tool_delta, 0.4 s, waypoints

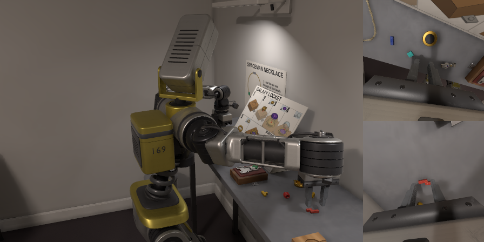R 403 593 855, 0 100 0, -100 0 -8, 36. L 162 552 1338, 0 100 -1, 36 -1 -93, 23. Base. Camera 636, -1 33 94, 100 4 0

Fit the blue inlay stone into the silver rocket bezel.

R500500500500500500500 L504402529501501494500 B500500500
